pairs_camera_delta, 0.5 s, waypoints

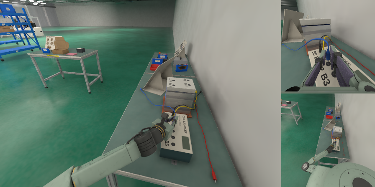R 169 136 625, 62 -19 76, 77 34 -54, 12. Base. Head 21 32. Camera 571, 0 -85 -52

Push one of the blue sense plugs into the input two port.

position x=+0 y=+12 z=+6 rotation rx=+0.5 ry=+0.5 rz=-0.9 grip=-12 | base forward=+0 left=+0 turn_left=+0.0
